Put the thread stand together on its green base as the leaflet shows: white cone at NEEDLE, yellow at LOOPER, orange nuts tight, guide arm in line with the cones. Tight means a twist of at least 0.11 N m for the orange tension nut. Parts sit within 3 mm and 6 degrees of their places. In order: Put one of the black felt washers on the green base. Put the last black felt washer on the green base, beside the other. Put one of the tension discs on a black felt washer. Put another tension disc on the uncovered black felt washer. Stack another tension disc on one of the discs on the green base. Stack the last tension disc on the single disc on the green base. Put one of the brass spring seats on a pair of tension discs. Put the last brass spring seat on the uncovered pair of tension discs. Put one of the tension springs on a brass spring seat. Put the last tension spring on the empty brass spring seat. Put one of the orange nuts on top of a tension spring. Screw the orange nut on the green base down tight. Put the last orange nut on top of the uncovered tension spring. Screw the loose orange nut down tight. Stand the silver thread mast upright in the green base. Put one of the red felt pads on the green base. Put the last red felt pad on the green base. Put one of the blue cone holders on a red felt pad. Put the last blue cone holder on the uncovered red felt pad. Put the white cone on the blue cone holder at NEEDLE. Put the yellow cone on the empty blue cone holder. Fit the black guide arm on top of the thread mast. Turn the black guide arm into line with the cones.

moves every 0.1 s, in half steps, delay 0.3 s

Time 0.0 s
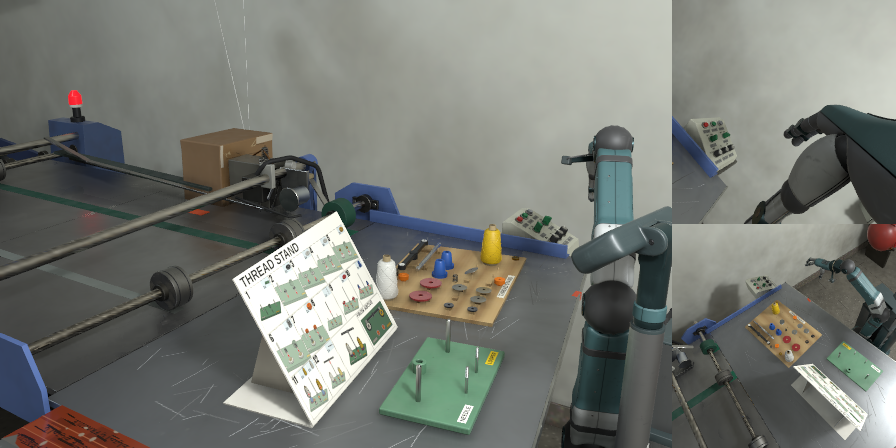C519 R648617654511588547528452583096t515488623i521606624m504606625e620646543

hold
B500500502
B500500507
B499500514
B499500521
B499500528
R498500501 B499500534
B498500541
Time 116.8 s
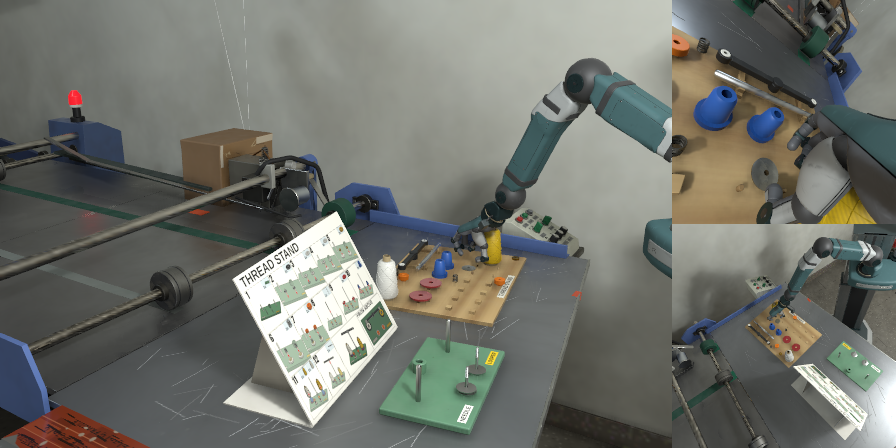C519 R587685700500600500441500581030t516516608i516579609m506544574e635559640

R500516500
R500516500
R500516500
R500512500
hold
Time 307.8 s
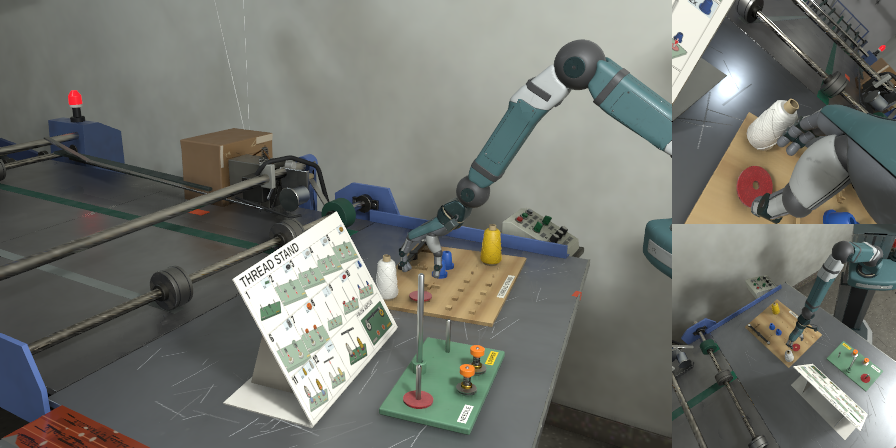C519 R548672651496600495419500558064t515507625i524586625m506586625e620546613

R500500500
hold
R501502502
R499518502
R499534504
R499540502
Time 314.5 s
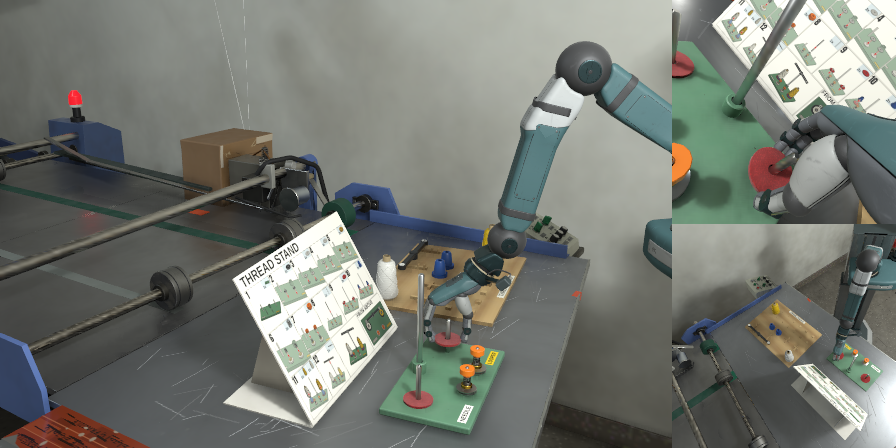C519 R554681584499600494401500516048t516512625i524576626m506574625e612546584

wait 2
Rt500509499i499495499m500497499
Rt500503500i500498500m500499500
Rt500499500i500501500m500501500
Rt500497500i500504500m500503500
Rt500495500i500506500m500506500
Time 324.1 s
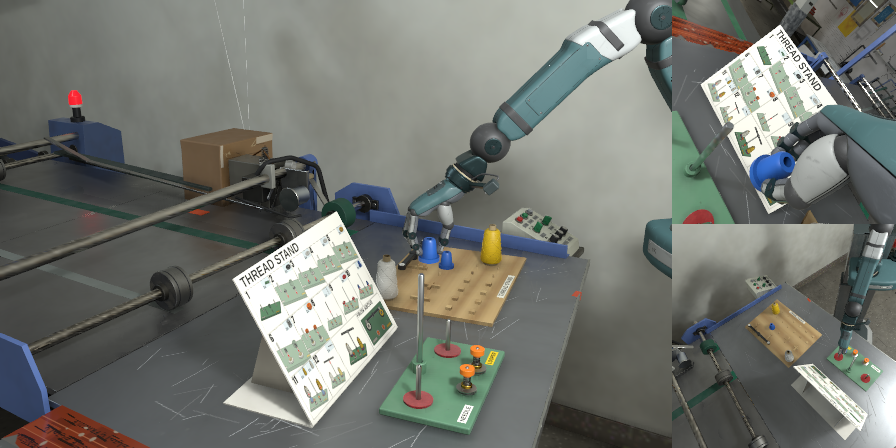C519 R542629579500600501400500502021t515526624i524564625m506561624e640522580

R476496384500480500500
R477516390498482501500
R482552416498486501500
R488584447500492500500
R496606476
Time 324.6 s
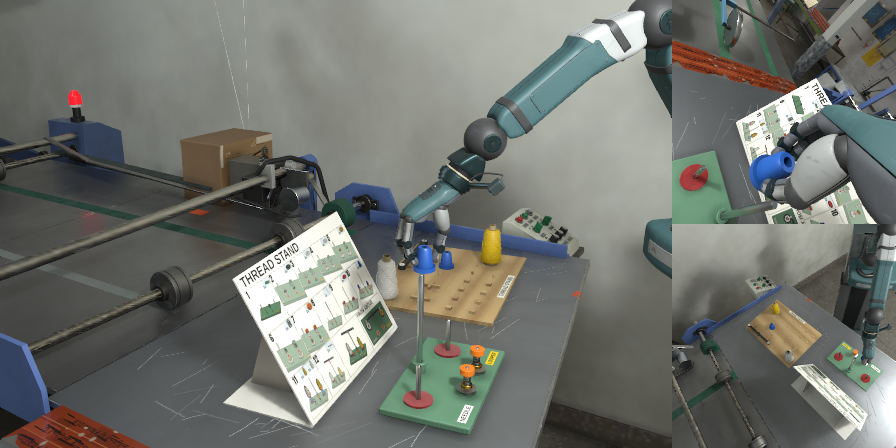C519 R536624550500600501402500482021t515526624i524564625m506561625e637524571

R499612490
R501610498499500502500
R502600499
R502580501
R501556502500500500500
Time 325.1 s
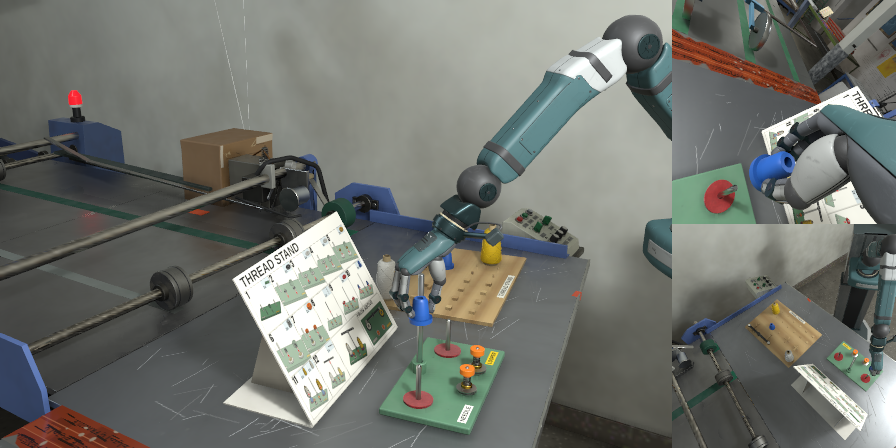C519 R533645538501600500403501475021t515527624i524564625m506561625e624534565

R500528500
R500510500
hold
hold
hold
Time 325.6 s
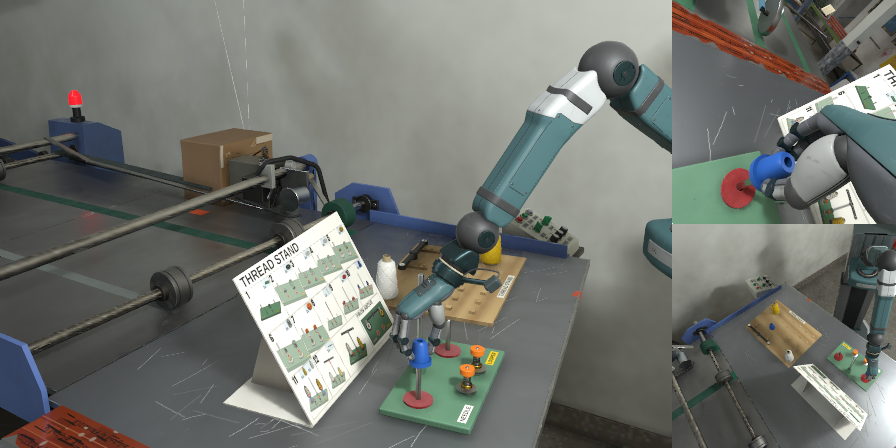C519 R533663538500600500403500475021t515527624i524564625m506561625e615543562

R497498503
R495500505
hold
R499506502
R500508500
R500508500
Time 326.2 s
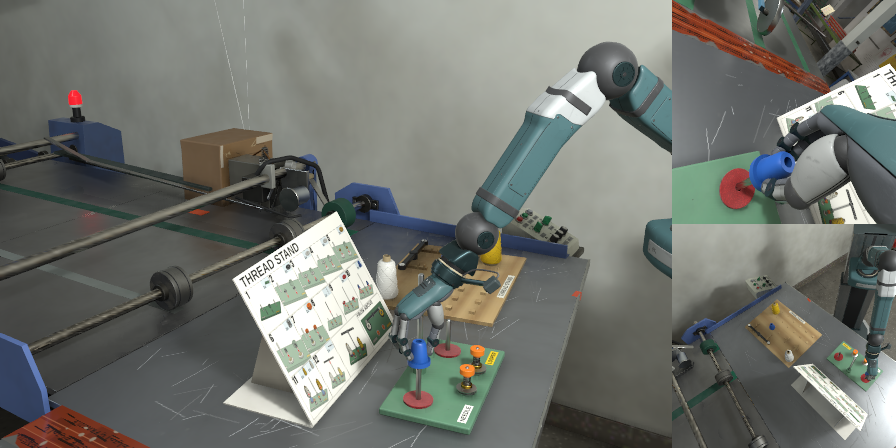C519 R533663538500600500403500475021t515527624i524564625m506561625e615543562

R500504500
hold
hold
R500522500
R500544500
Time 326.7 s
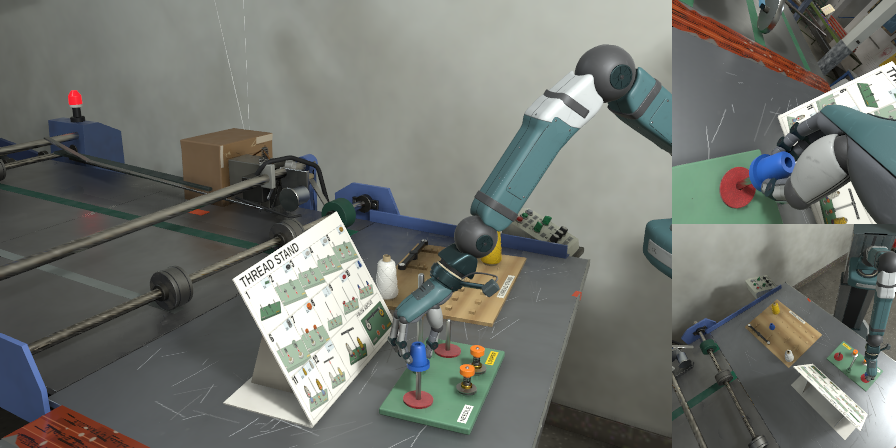C519 R533665538500600500403500476021t515527624i524564625m506561625e614544562

R500560500
R498562501
R498556501
R501542502
R501524502
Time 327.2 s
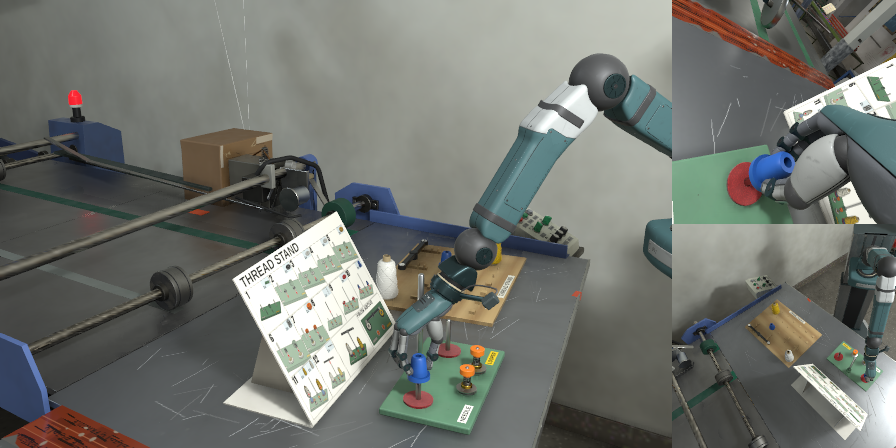C519 R533672538500600500403500475021t515526624i524564625m506561625e611549561

hold
hold
hold
Rt501505499i499496499m500499500
Rt499500500i500499500m500499500
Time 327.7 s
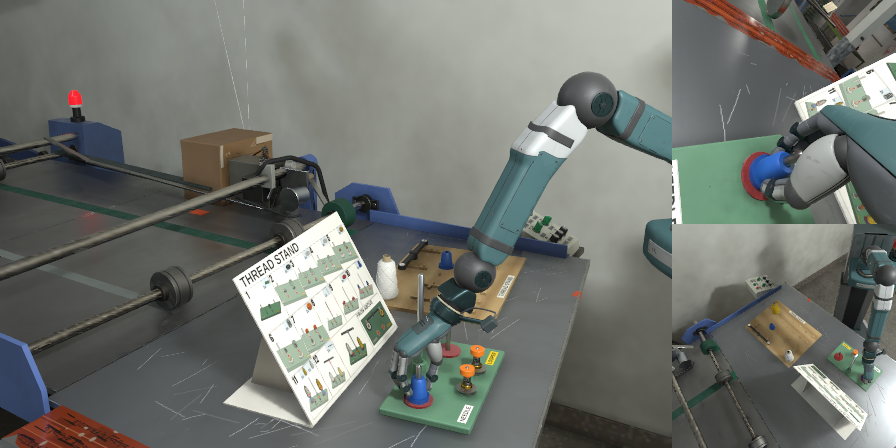C519 R533682538500600500403500476021t515526624i524564625m506560625e607556561

Rt500498500i500502500m500502500
Rt500496500i500504500m500505500
R500500500t500490500i500511500m500516500
Ri500511500
Rt500495500i500508500m500510500
Ri500503500
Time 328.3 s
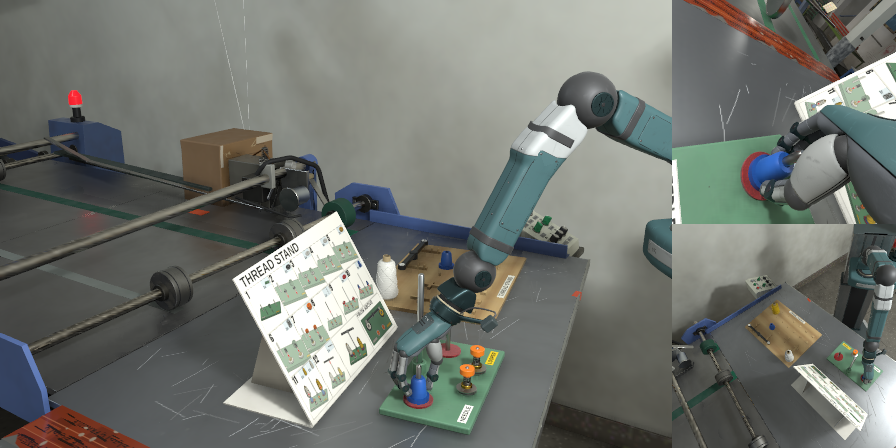C519 R533682538500600500403500476025t515524624i524566625m506562625e607556561

Rt500501500
hold
R500484500
R500454500
R500422500
R500402500
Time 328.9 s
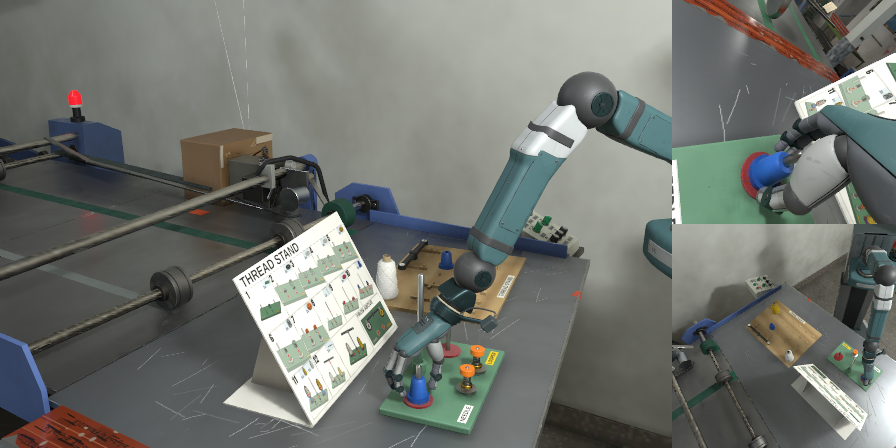C519 R533682538500600500403500476045t515517624i524577625m506576625e607556561

R500392500
R500388500
R500388508500502500500
R503390520500504500500
R507406544499508498500
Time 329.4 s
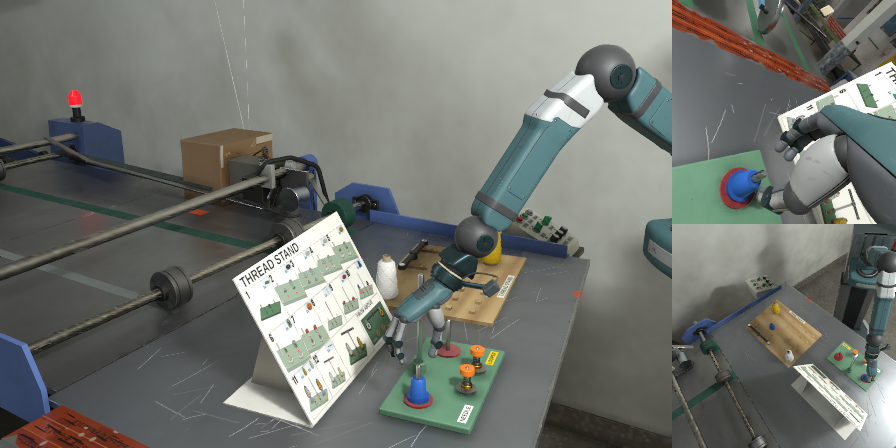C519 R533662538500600500403500476044t515517624i524577625m506576625e616543563

R508424570499514498500
R508448593500518500500
R507466608500520500500
R505482614502520499500
R504494617501522498500
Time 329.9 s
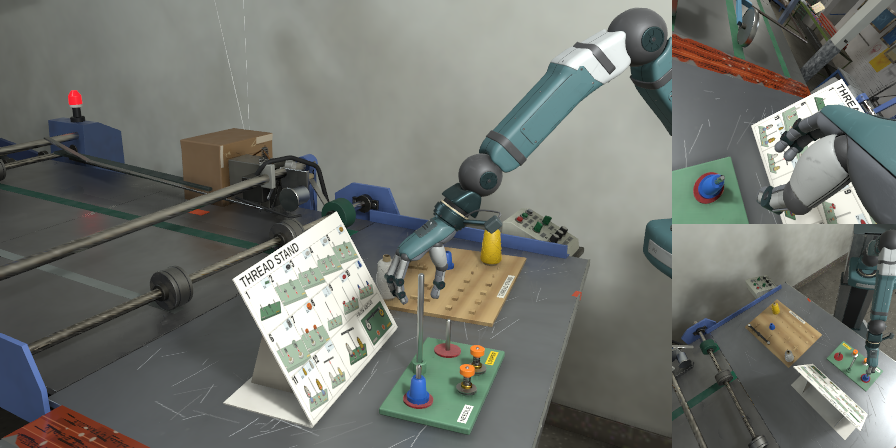C519 R534636546500600500402500481044t515517624i524577625m506576625e629529569

R504502617499522498500
R504508617500522500500
R504510617500522500500
R508514618502522499500
R510518617502522499500
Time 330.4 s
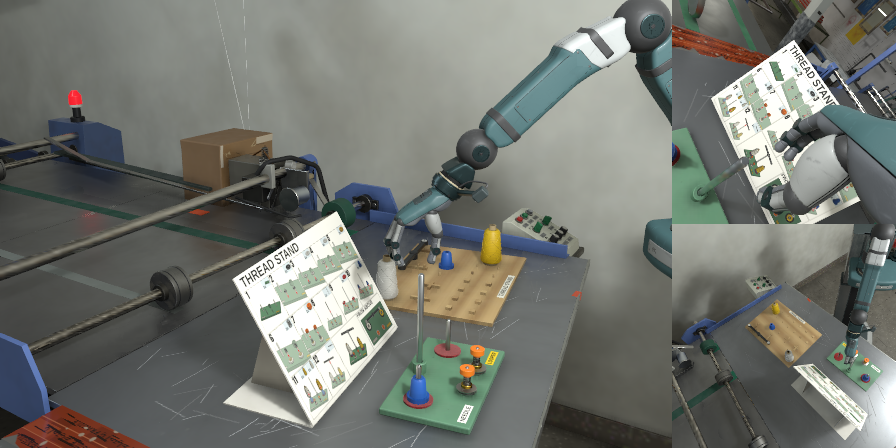C519 R535632574500600500400500500044t515517624i524577625m506576625e634525578

R512520617500522500500
R514520616500522500500
R518522615502522499500
R524522614502522501500
R527520613502522501500
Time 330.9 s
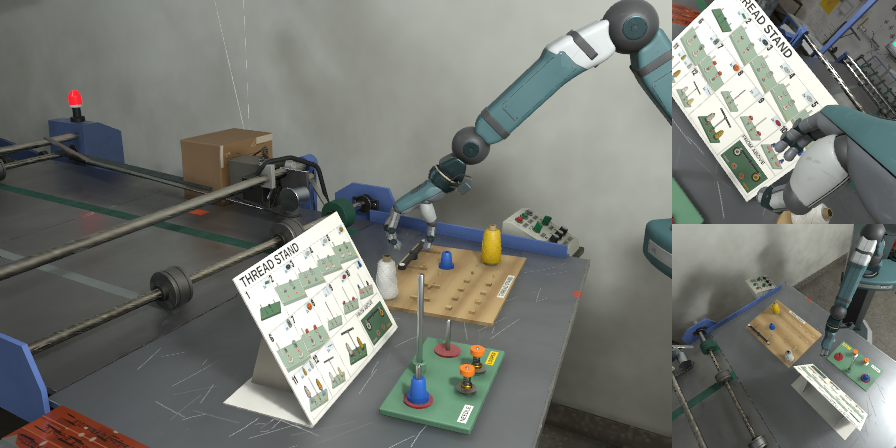C519 R537636603500600499402501520044t515517624i524577625m506576625e632527588

R531520612502522499500
R533520611502522499500
R539522610502522499500
R543522609502520499500
R544522606502520499500
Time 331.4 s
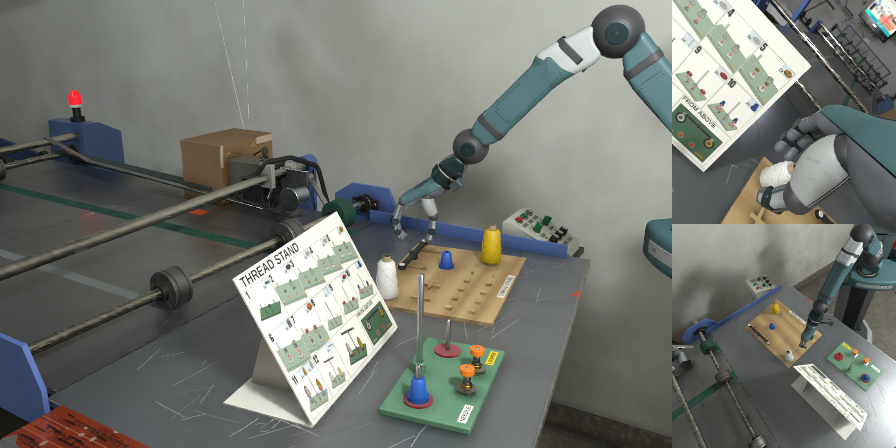C519 R542641632500600500408500539044t515517624i524577625m506576625e631530599

R546522606500522500500
R550520605500522500500
R552520604502520499500
R552522602502520499500
R550528603500520500500
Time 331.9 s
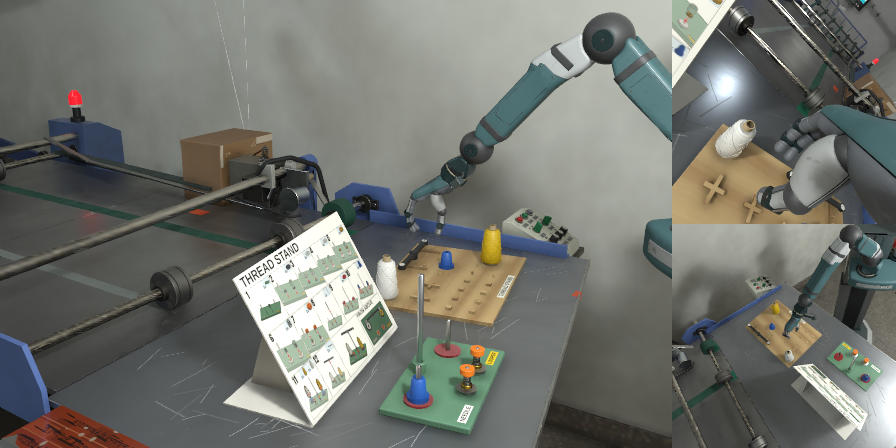C519 R552647659500600500417500556044t515517624i524577625m506576625e632534610

R549532601500520500500
R547538599502518501500
R541548593502516501500
R537560585502514499500
R527564565500510500500
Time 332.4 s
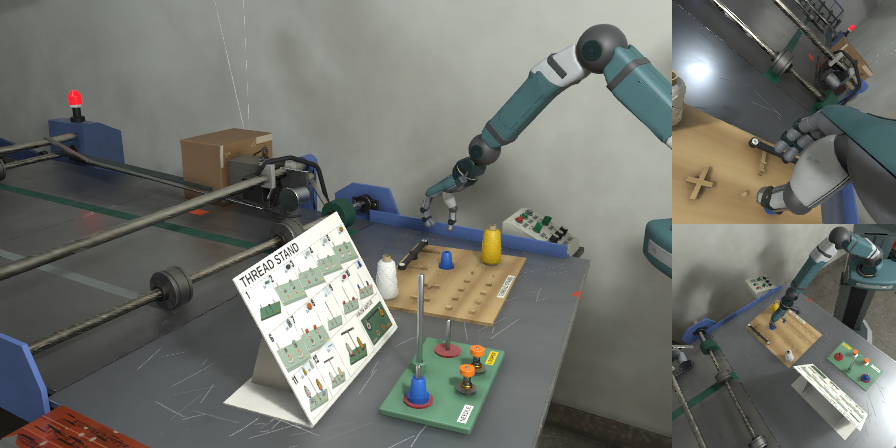C519 R565654685500600499429501570044t515517624i524577625m506576625e634540623

R517564541502506499500
R509548518
R504522507
R501504502
hold
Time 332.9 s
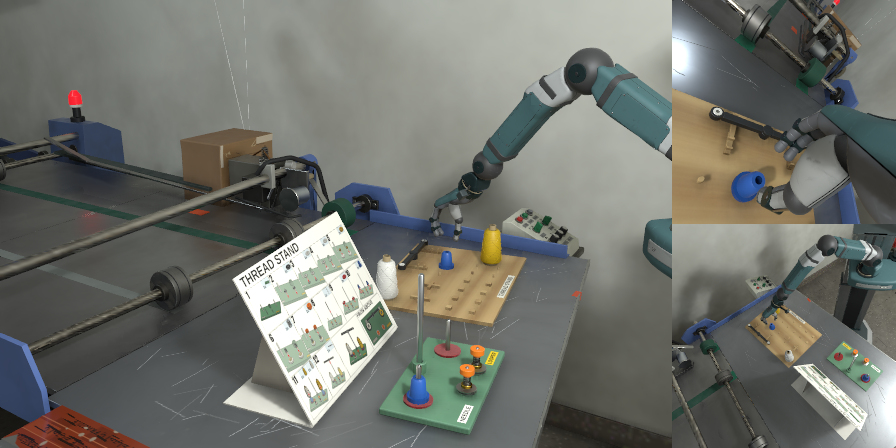C519 R572668703500600499437501577044t515517624i524577625m506576625e633554635

hold
R500518500
R499538498
R499552498
R500552500
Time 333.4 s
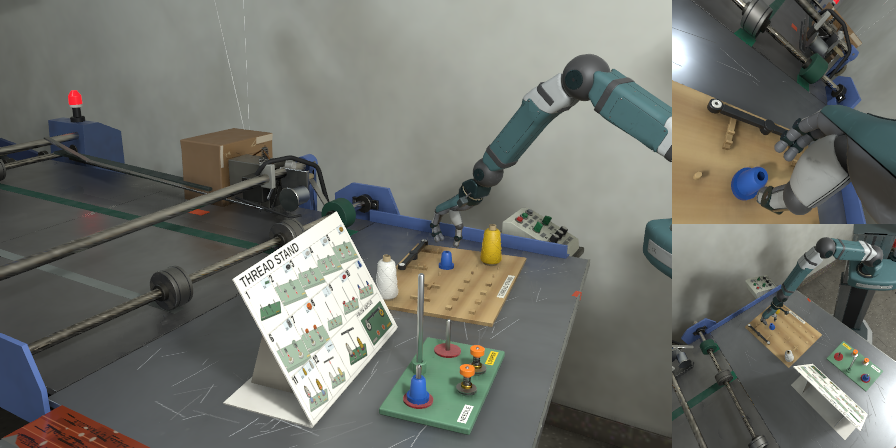C519 R572671704500600500437500577044t515517624i524577625m506576625e632556636

R500544500
R500532500
R501518498
hold
R500500500
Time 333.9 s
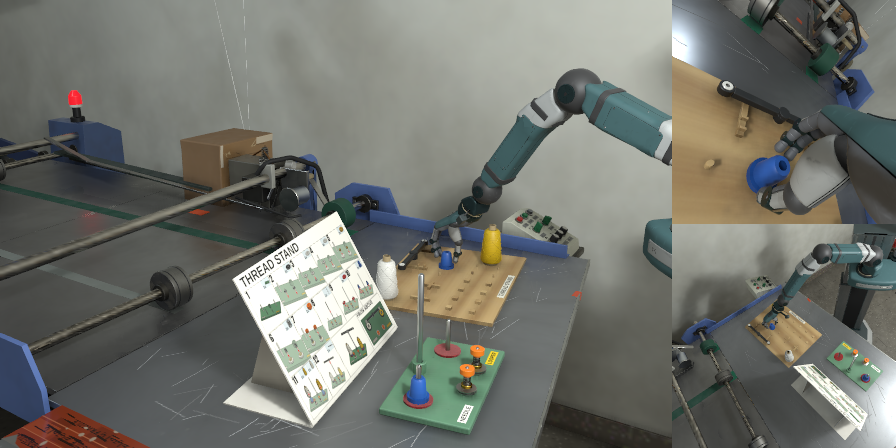C519 R572683704500600500437500577044t515517624i524577625m506576625e630564639

hold
Rt500505500i500495500m500495500
hold
Rt500505500i500495500m500495500
Rt500505500i500495500m500495500
Ri500495500m500495500
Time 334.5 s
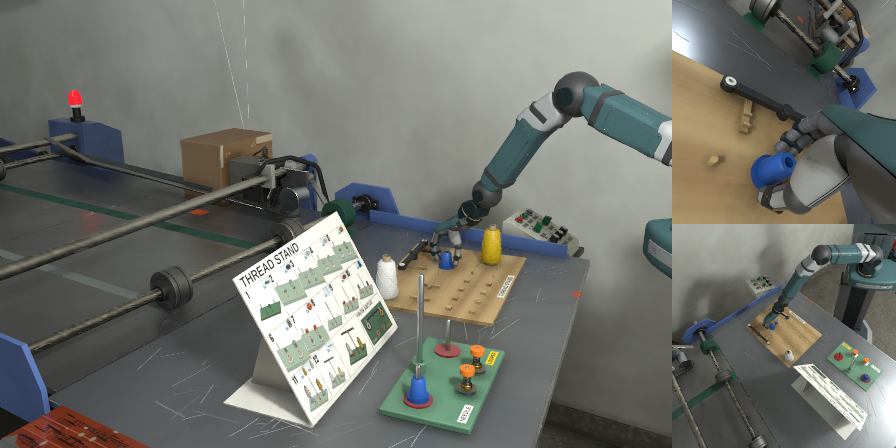C519 R572685704500600500437500577040t515519624i524574625m506574625e629565640

Rt500504500i500495500m500495500
Rt500504500i500495500m500495500
Rt500505500i500495500m500495500
Rt499500500i500499500m500495500
Rm500495500
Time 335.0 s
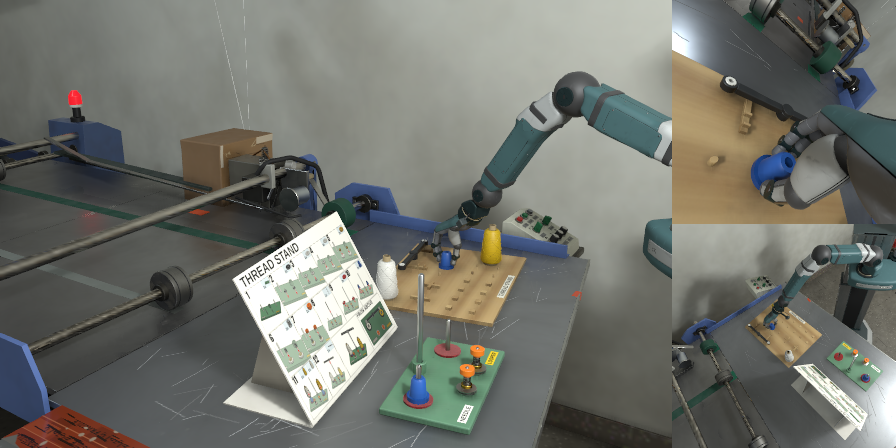C519 R572685704500600500437500577027t516525625i524567625m506566625e629565640

Rt500505499i500497499m500499499
Rt501510498i499495499m500498499
Rm500499499
Rt501509498m500497499
Rt501509498
